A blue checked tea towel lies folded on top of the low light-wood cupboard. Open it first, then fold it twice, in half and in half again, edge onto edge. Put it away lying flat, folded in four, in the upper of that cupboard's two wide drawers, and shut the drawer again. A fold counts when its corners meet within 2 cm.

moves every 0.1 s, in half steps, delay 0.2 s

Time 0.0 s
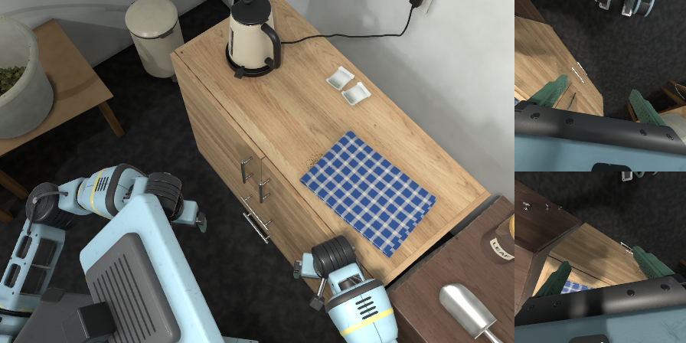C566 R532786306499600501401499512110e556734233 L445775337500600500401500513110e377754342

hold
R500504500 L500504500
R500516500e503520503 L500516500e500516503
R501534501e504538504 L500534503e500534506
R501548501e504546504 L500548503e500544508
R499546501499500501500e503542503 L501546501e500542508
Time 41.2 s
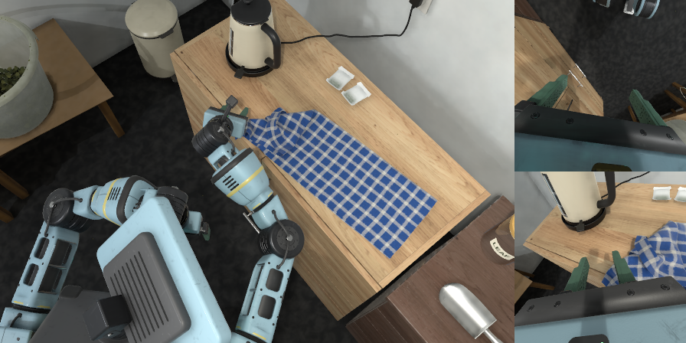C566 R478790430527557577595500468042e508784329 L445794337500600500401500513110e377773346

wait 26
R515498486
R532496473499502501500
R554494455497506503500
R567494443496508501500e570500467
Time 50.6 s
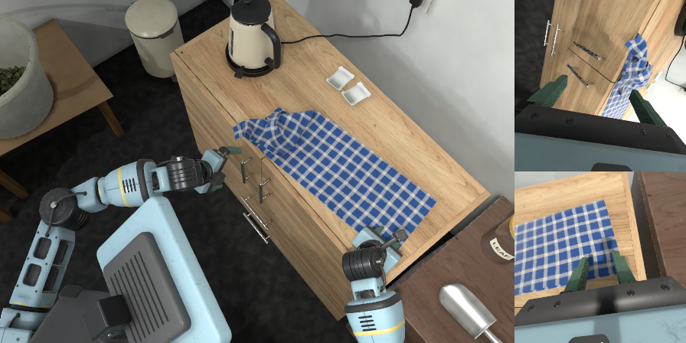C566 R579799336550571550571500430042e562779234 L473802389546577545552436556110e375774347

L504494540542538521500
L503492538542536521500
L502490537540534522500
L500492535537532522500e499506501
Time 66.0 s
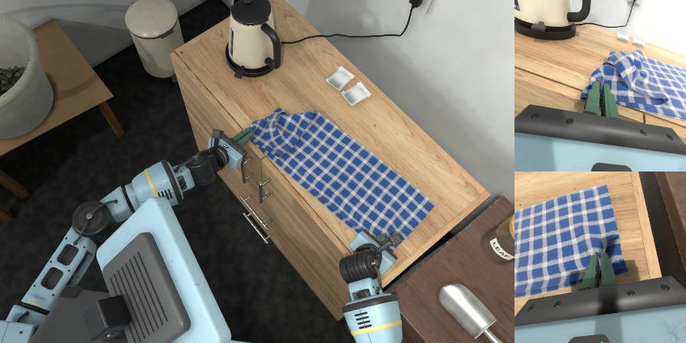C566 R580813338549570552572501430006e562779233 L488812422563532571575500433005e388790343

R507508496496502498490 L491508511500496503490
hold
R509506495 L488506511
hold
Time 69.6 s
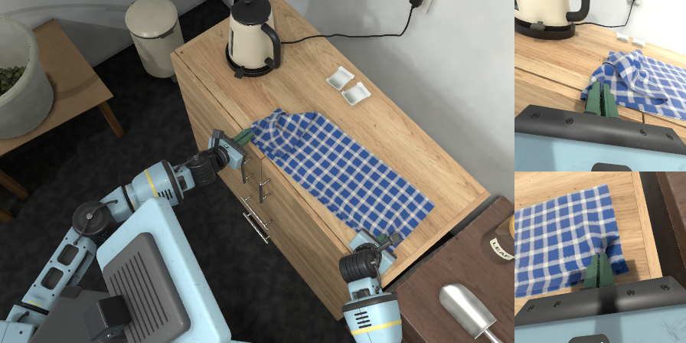C566 R580813338549570551572501430002e562779233 L489812421563532570574500433005e388790343

hold
hold
hold
hold
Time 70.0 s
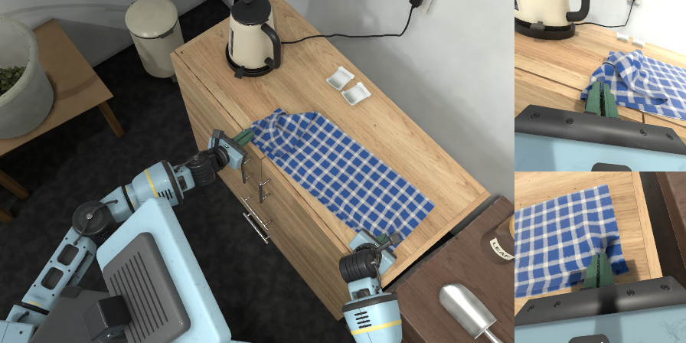C566 R580813338549570551572501430002e562779233 L489812421563532570574500433005e388790343

hold
hold
hold
hold
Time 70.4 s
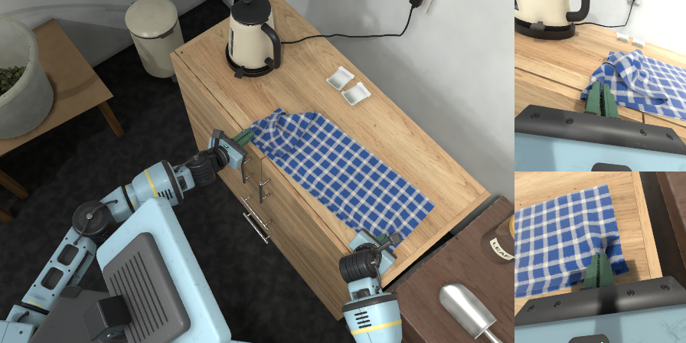C566 R580813338549570551572501430002e562779233 L489812421563532570574500433005e388790343

hold
hold
hold
hold
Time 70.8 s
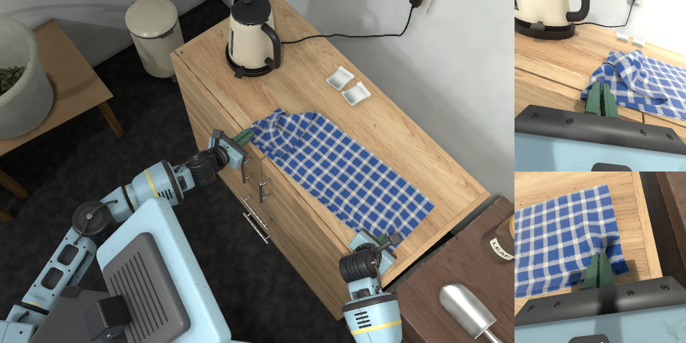C566 R580813338549570551572501430002e562779233 L489812421563532570574500433005e388790343

hold
hold
hold
hold
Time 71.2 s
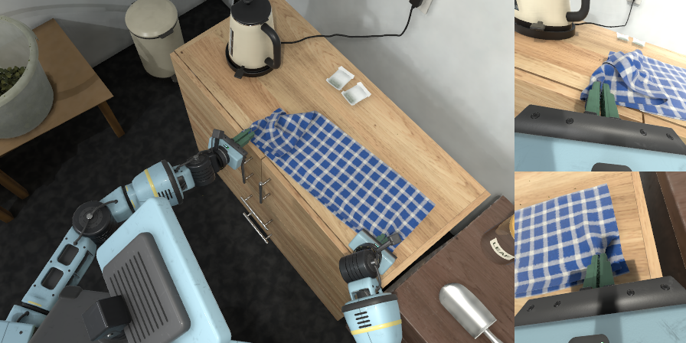C566 R580813338549570551572501430002e562779233 L489812421563532570574500433005e388790343

hold
hold
hold
hold
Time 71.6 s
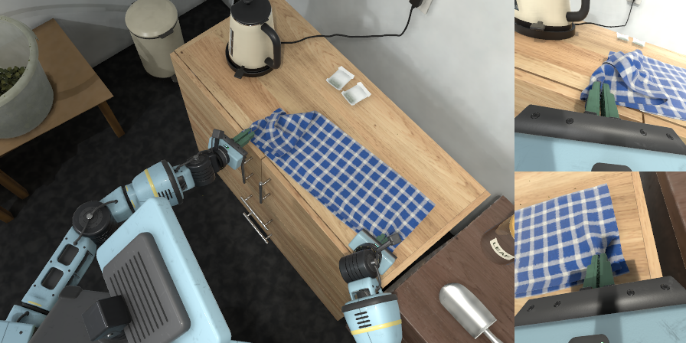C566 R580813338549570551572501430002e562779233 L489812421563532570574500433005e388790343

hold
hold
hold
hold
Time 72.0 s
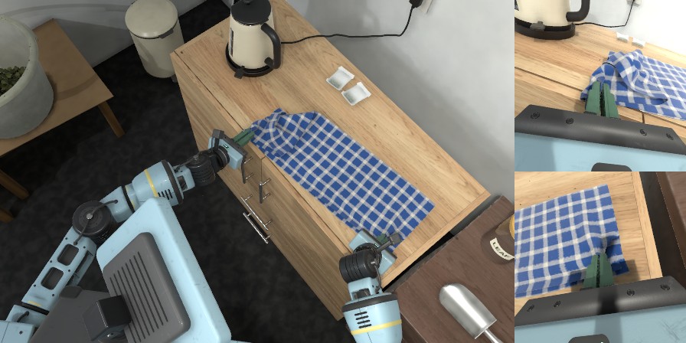C566 R580813338549570551572501430002e562779233 L489812421563532570574500433005e388790343

hold
hold
hold
hold
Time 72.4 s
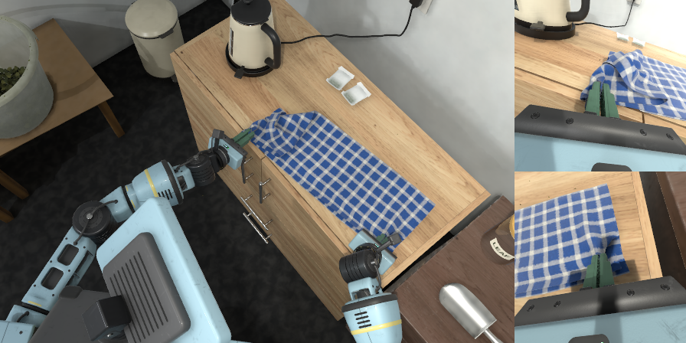C566 R580813338549570551572501430002e562779233 L489812421563532570574500433005e388790343

hold
hold
hold
hold
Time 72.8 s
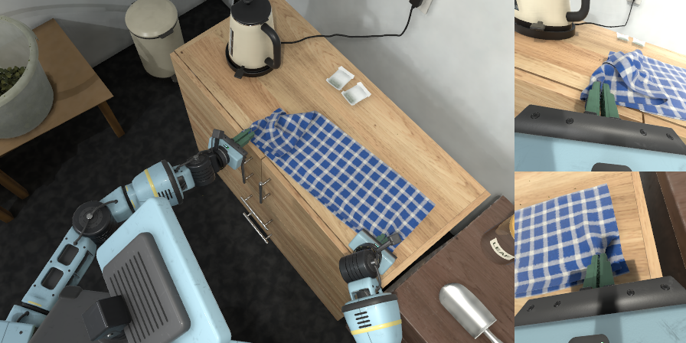C566 R580813338549570551572501430002e562779233 L489812421563532570574500433005e388790343

hold
hold
hold
hold
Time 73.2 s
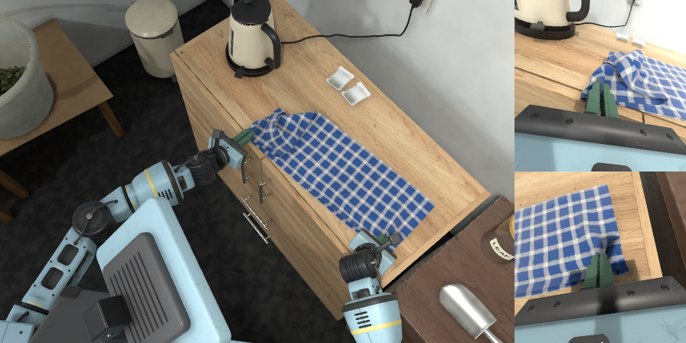C566 R580813338549570551572501430002e562779233 L489812421563532570574500433005e388790343

hold
hold
hold
hold
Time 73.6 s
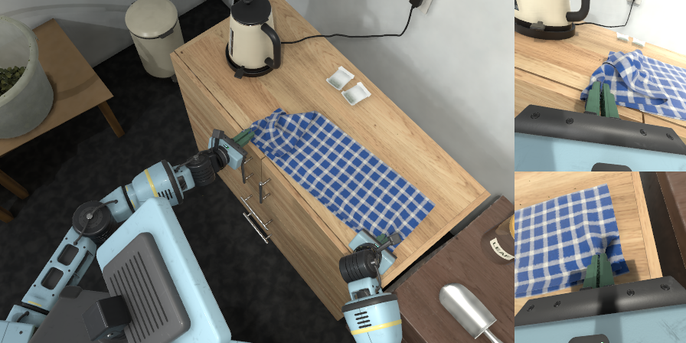C566 R580813338549570551572501430002e562779233 L489812421563532570574500433005e388790343

hold
hold
hold
hold
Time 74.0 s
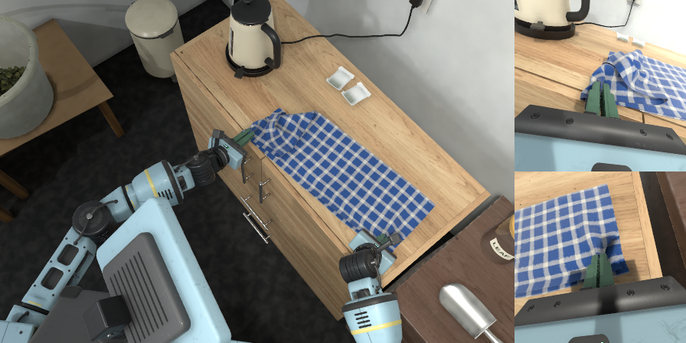C566 R580813338549570551572501430002e562779233 L489812421563532570574500433005e388790343

hold
hold
hold
hold
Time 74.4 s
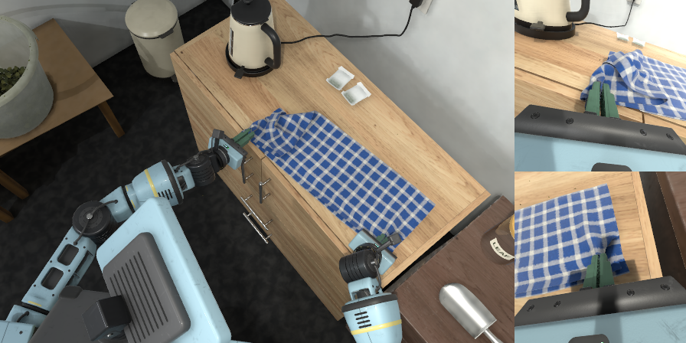C566 R580813338549570551572501430002e562779233 L489812421563532570574500433005e388790343

hold
hold
hold
hold
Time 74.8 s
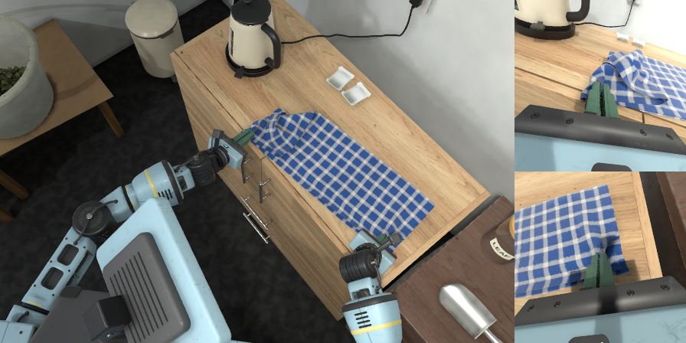C566 R580813338549570551572501430002e562779233 L489812421563532570574500433005e388790343

hold
Re499490496
Re497478494
hold
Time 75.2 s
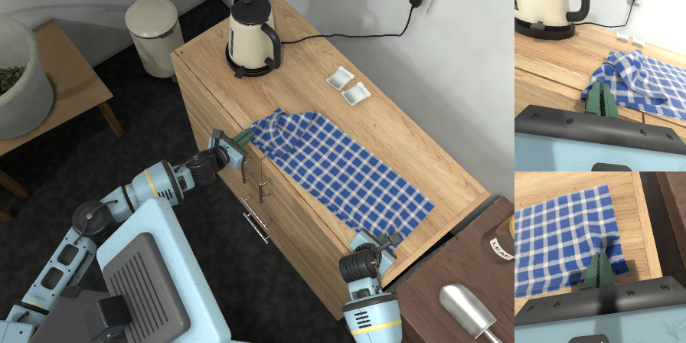C566 R580813338549570551572501430002e562779233 L489812421563532570574500433005e388790343

R509506495e497478497
Re497476497
Re497478497
R509504495e496476498
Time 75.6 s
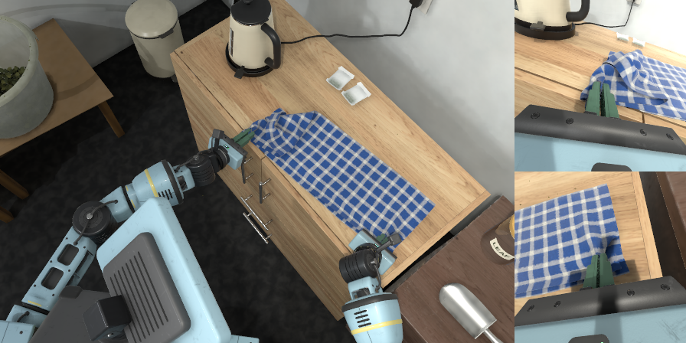C566 R580813338549571551572501430002e562775233 L489812421563532571574500433005e388790343

Re494470500
R509504495497500497500e494472500
Re493468501
Re491464503
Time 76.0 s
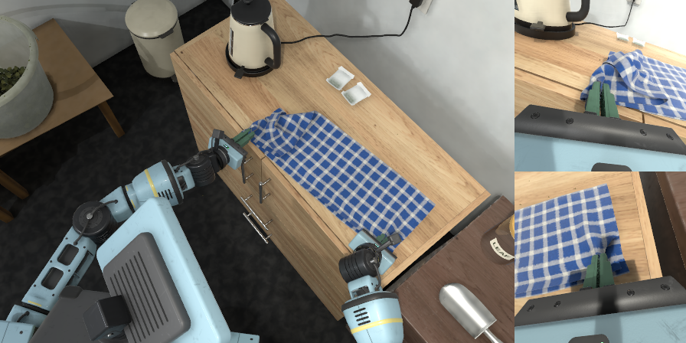C566 R580813338549571551572501430002e561770233 L489812421563532570574499433005e388790343

R507498499e491464505 L487502512
R507480507499498496500 L487482509501494501500
R508458514502494493500 L484460507
R508442520504492493500 L483442502503494500500
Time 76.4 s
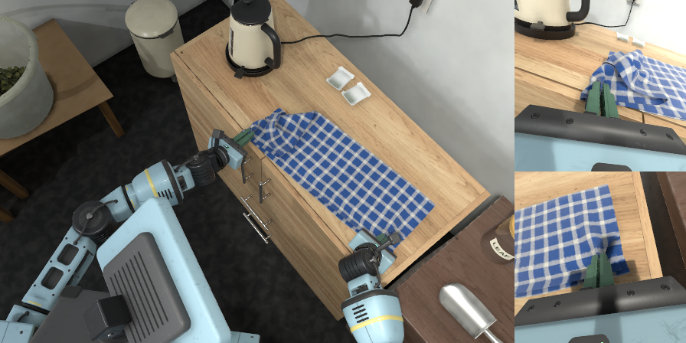C566 R580812338549571552572501431002e559763233 L488812421563532571575500433004e388790343

R506436524504492493500 L484436498
R509436527503492494500 L487434498503496500500
R513434529504492493500 L489432494504496499500
R516426534507488493500e511528520 L490424490506498497500
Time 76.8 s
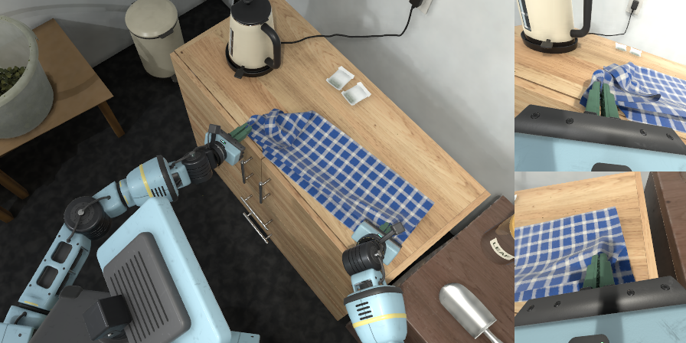C566 R580802343548567556576500435002e560763235 L487801420562531572576500435004e385784345

R519418540510484493500e511526526 L491418487507500496500
R523412545512484492500e503500527 L491414484507500493500
R523412545512484492500e495470524 L491412481509502492500
R523408545513484493500e487444524 L491412481507502493500
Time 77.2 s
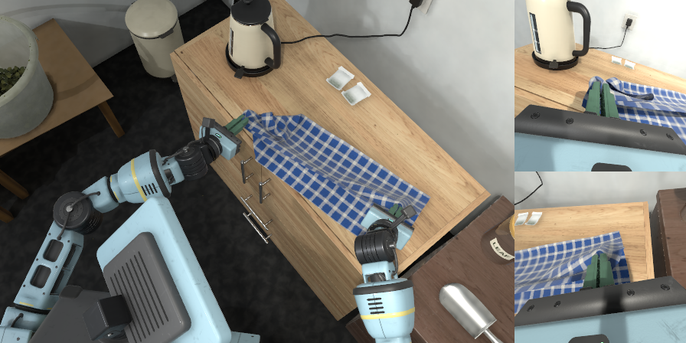C566 R584784351545561565582500443002e562767239 L485783418562526574577501436004e382776345

R523406547513484493500 L494410481507502493500
R521406546514484492500 L494410479507502493500
R520406542514482492500 L492410480507502493500
R517404533513482493500 L492408477507502493500
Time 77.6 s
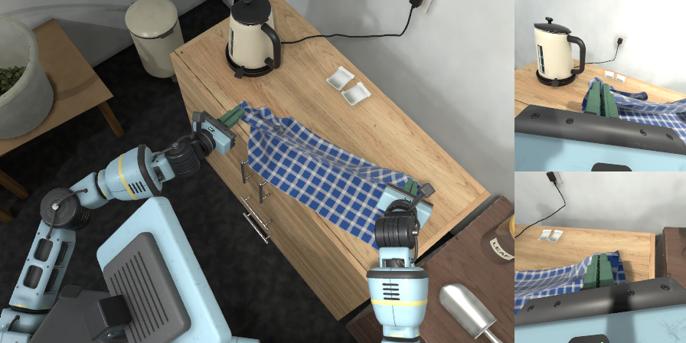C566 R590764361541553574588500452002e559757245 L483764413564518575576501435004e378768345

R515402525513484493500 L492406477507500493500
R509404513516490493500 L491408476507500493500
R506408503517496492500 L491410476507500493500
R502412493517498492500 L491410476507498493500
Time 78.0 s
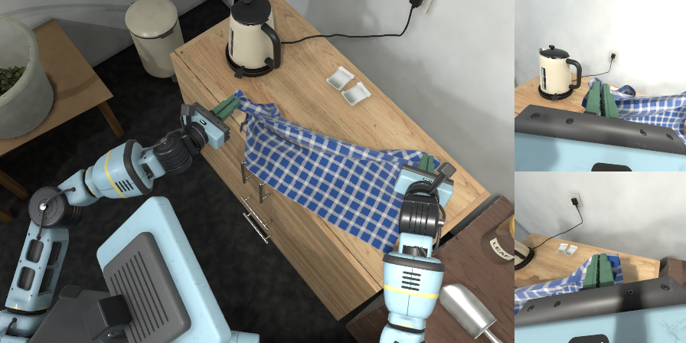C566 R594744367534544583593499463002e556748252 L481743408565511575575501434004e376759343

R498412486519498494500 L491412473507498493500
R495412477519500494500 L491414473507498493500
R494412473519500494500 L491412473507498493500
R492410471519500494500 L491412473507498493500e512472483
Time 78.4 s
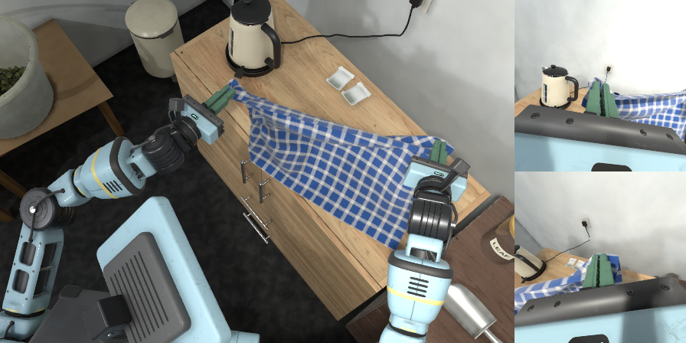C566 R594724365534530589593499464002e554745252 L479724402565504576576500435004e375751340

R491414473517500492500 L491414473507498493500e512476483
R491420473516500493500 L489422477506498495500e515484486
R492432477514500495500 L492432480506498495500e515486486
R495454486510500496500 L496456487504498496500e512488489
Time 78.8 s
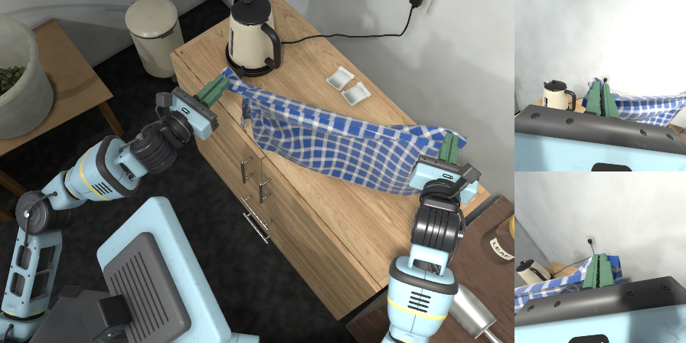C566 R592707360536518592593499464002e552741250 L478707397564498576577500436004e377744336

R499476493506500497500 L496476493
L497490497
hold
hold
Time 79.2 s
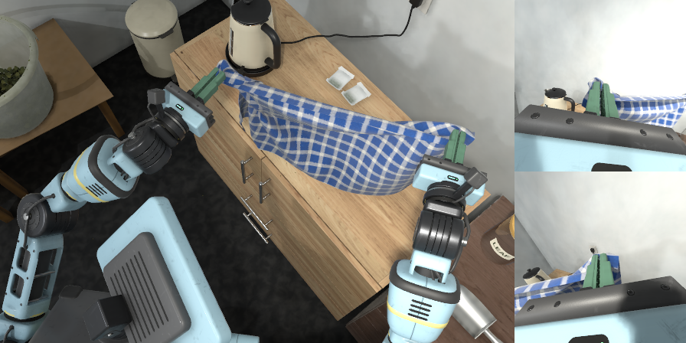C566 R591697356536510593593499464002e551739249 L476697394564494577577500436004e379742334

hold
R500500500
hold
hold
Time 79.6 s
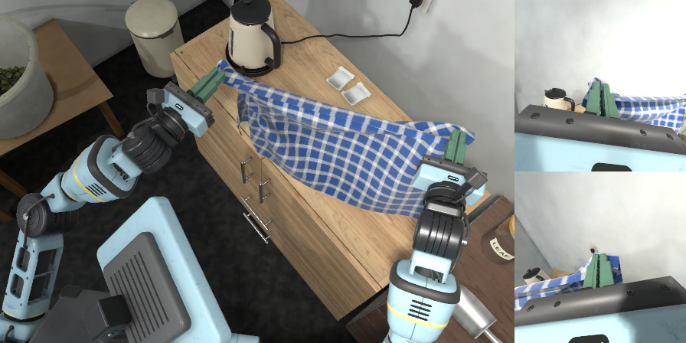C566 R591697356536510593593499464002e551739249 L476696394564494577577500436004e379742334

hold
L500500500
hold
hold
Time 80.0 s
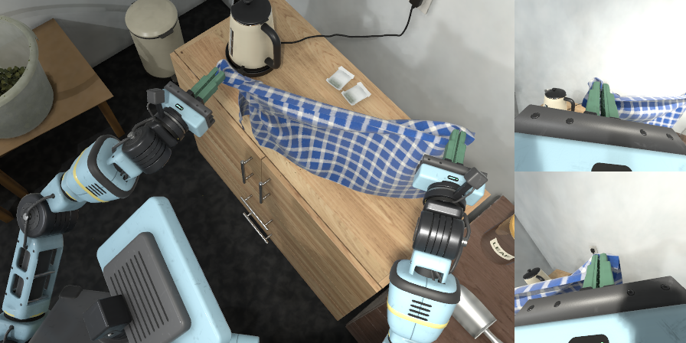C566 R591696356536510593593499464002e551739249 L476696394564494577577500436004e379742334

hold
hold
hold
hold
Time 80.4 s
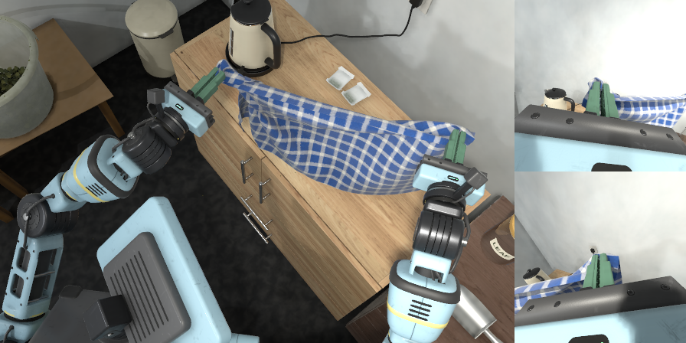C566 R591697356536510593593499464002e551739249 L476696394564494577577500436004e379742334

hold
hold
hold
hold
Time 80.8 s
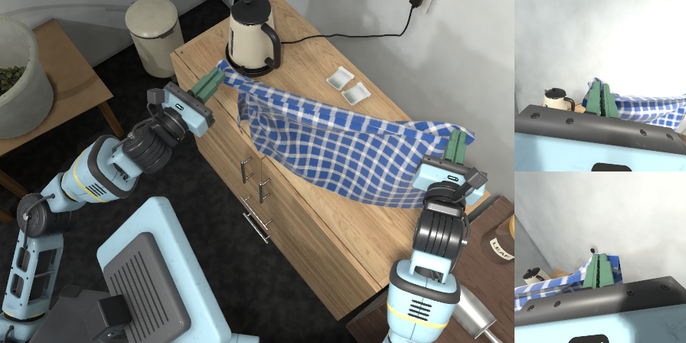C566 R591697356536510593593499464002e551739249 L476696394564494577577500436004e379742334

hold
hold
hold
hold
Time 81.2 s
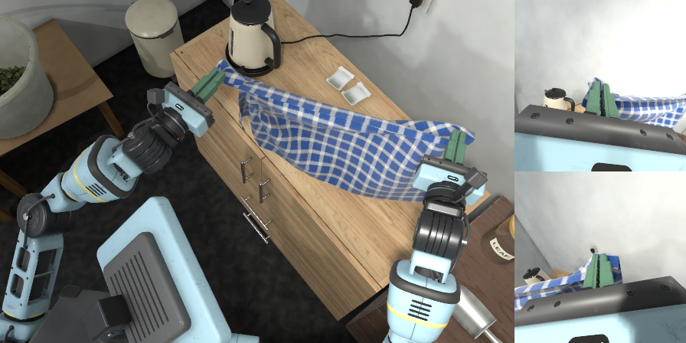C566 R591697356536510593593499464002e551739249 L476696394564494577577500436004e379742334

hold
hold
hold
hold
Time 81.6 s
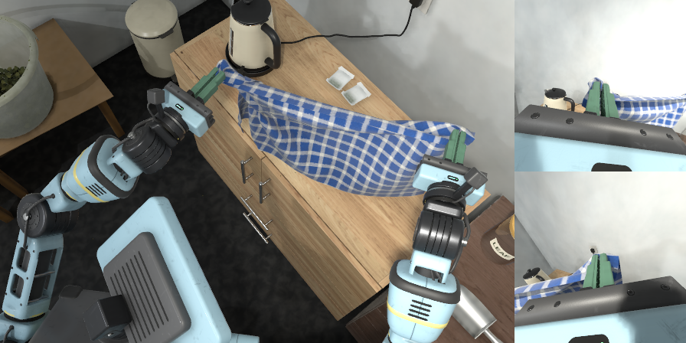C566 R591697356536510593593499464002e551739249 L476696394564494577577500436004e379742334

hold
hold
hold
hold
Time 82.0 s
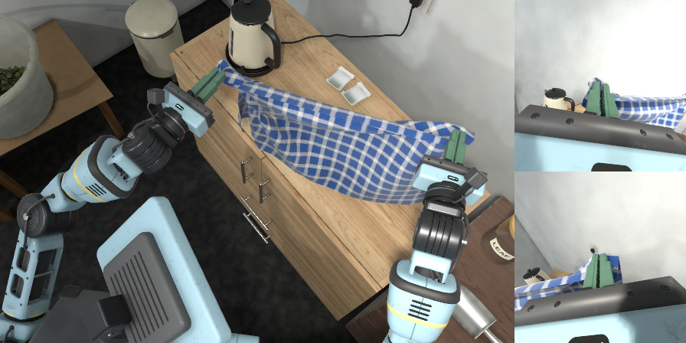C566 R591697356536510593593499464002e551739249 L476696394564494577577500436004e379742334

hold
hold
hold
hold
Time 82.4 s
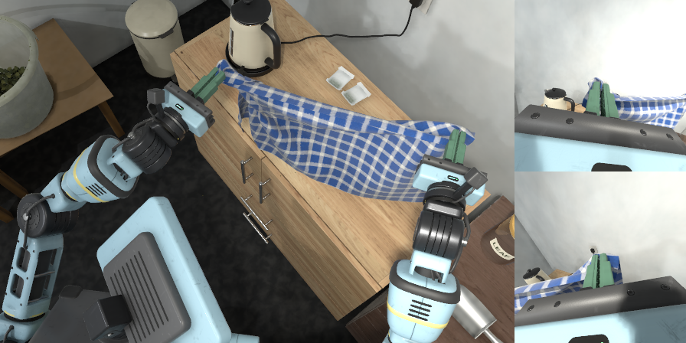C566 R591697356536510593593499464002e551739249 L476696394564494577577500436004e379742334

R501504499 L501504499500512500500
R502508496 L503508494499524501500
R502510493 L502512493499530501500
R503510492503500500500 L502512490499534501500
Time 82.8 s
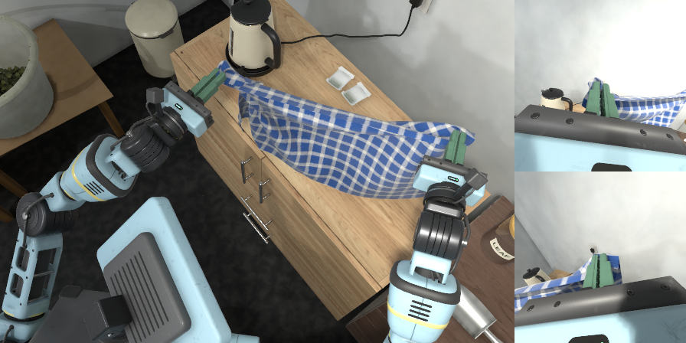C566 R591697356536510593593499464002e551740249 L477697393566494575575500434004e378742334

R503512494 L503512489499538501500
R503512494 L502510490499536501500
R502508496500498500500 L500510492500528500500
R502506496 L497506494500520500500
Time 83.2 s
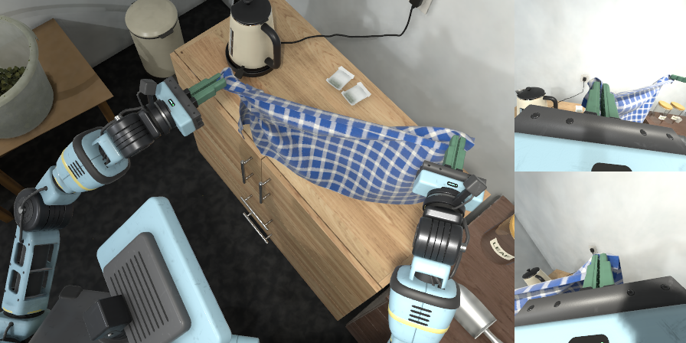C566 R592700355536508593593500464002e552742247 L477700391584496554554500416004e374747338

L497502497
L499500499500504500500
hold
hold
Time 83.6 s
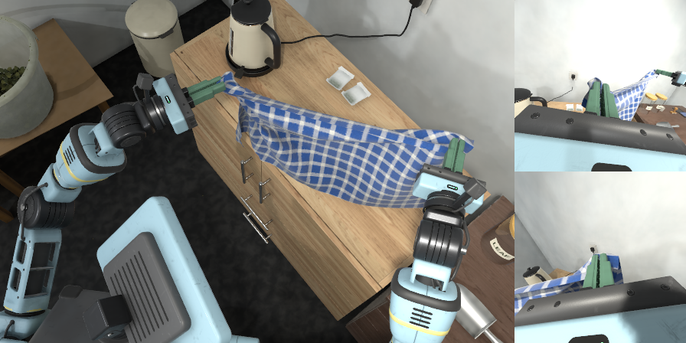C566 R592701354535509593594500465002e553744246 L477701390590496543543500410004e373750340

hold
hold
hold
hold
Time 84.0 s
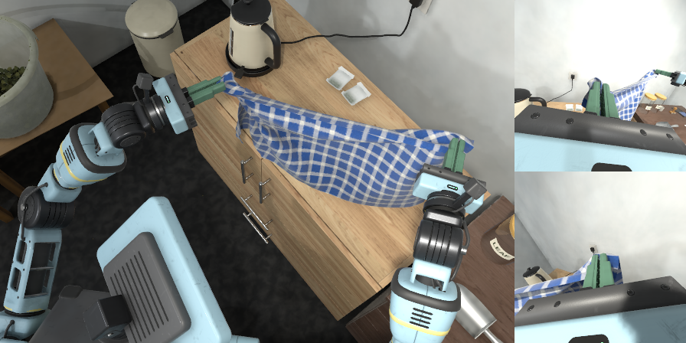C566 R592701354535509593594500465002e553744246 L477701390590496543543500410004e373751340

hold
R501500499
hold
hold
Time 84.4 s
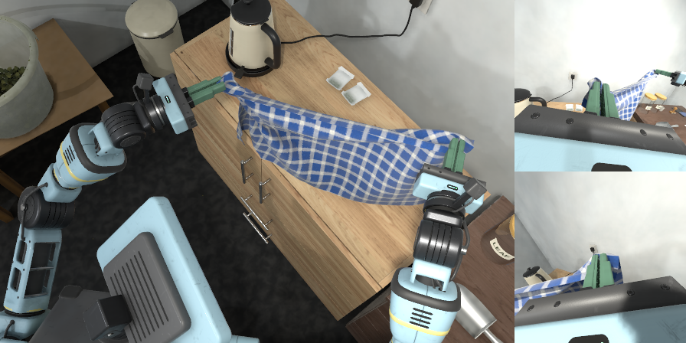C566 R592701354535509593594500465002e553744246 L477701390590496543543500410004e373750340

hold
hold
hold
hold
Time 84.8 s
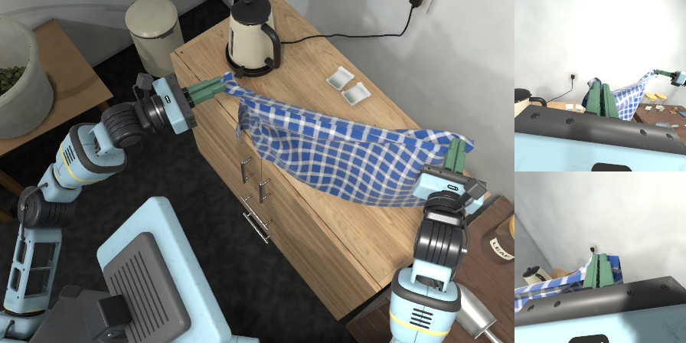C566 R592701354535509593594500465002e553744246 L477701390590496543543500410004e373750340

hold
hold
hold
hold
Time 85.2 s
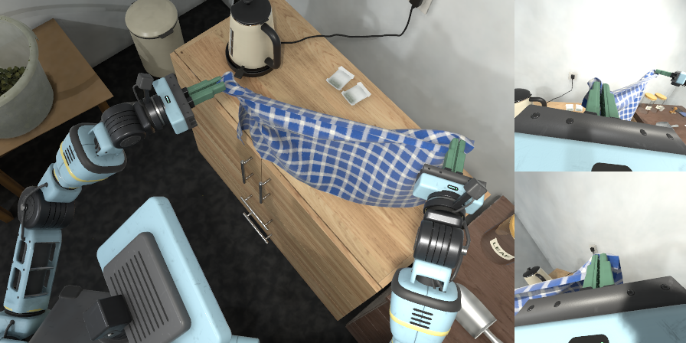C566 R592701354535509593594500465002e553744246 L477701390590496543543500410004e373750340

hold
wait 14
R497510503 L500522503500494500500
R496522507 L501546504500488500500
R494530508 L501560504500486500500
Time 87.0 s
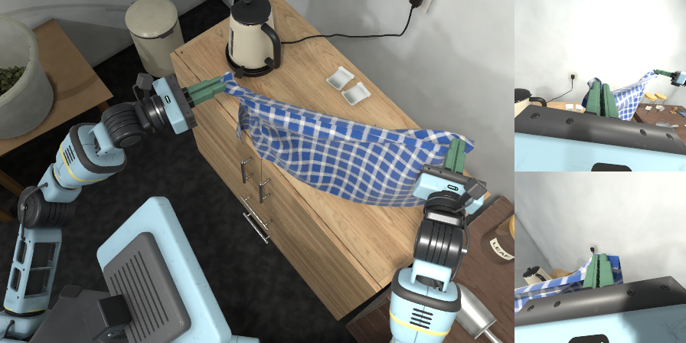C566 R592701354535508593594500465002e553744246 L477701390590496544544500410004e373750340

R493534510 L501566504499486501500
R494536511 L503566509499486501500
R497536517 L504566513501484501500
R501542524499500501500 L506566519501486501500
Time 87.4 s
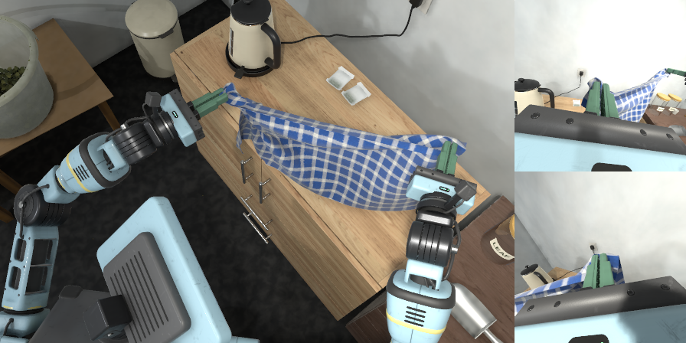C566 R591707356535509593593500464002e555748245 L477713391585496552552500415004e368755343

R502548531 L509562524500490500500
R507548537499500501500 L509556530
R511550541497500500500 L510548531
R513550546497498500500 L510544534
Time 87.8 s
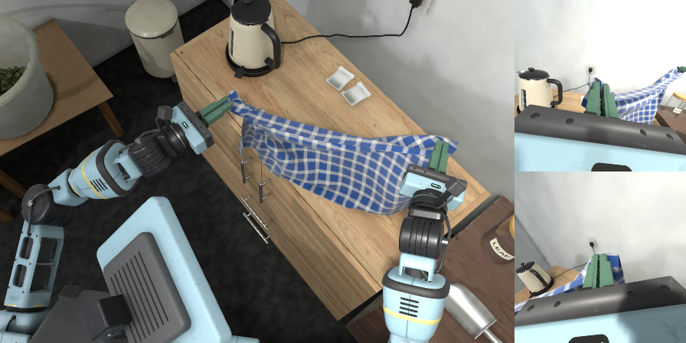C566 R590716360535509593593500464002e557751245 L479727395580497560560500420004e369764346

R513550546496498501500 L512540536
R514548544 L512540536
R514546544499500501500 L512540536
R516548546499500501500 L510540537
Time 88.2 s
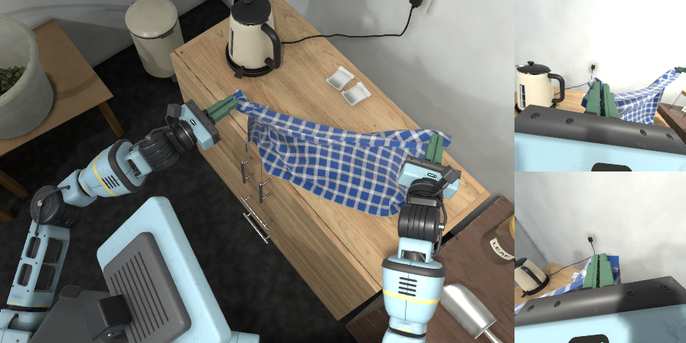C566 R594728371535512593594500465002e557751251 L482738404580497560561500420004e371770347

R514550547497500500500 L510538537501500499500
R513548546497500500500 L512538536
R513548546497500503500 L512540536
R513548543497500503500 L512540533
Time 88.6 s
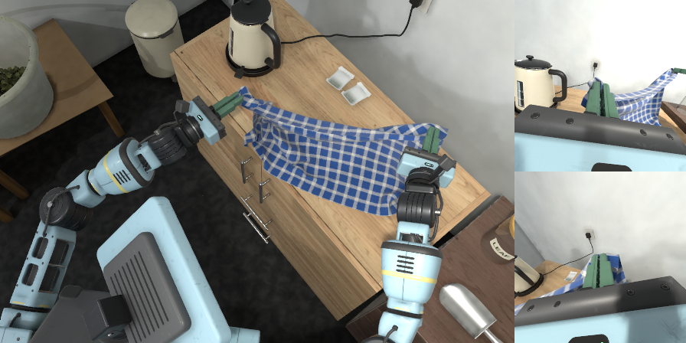C566 R597739381535514593594500465002e556750258 L484746412580496560560501420004e375774347

R514552541497500500500 L510544531
R512556536496500501500 L508548529
R509560530494500503500 L508556526497498503500
R505560520490500504500 L505562520494496505500
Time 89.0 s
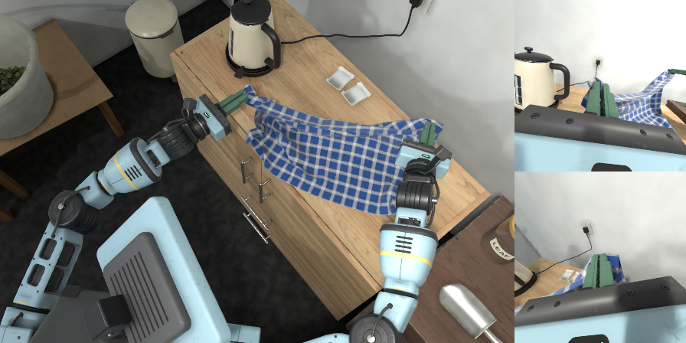C566 R600748390535516592594500465002e555750267 L486754418580496560560501420004e379776346

R502562511487500504500 L505566511493496510500
R500562500486500505500 L501570507491496511500
R499562493486500505500 L500568503491498511500
R496558484486500505500 L499568499491496511500
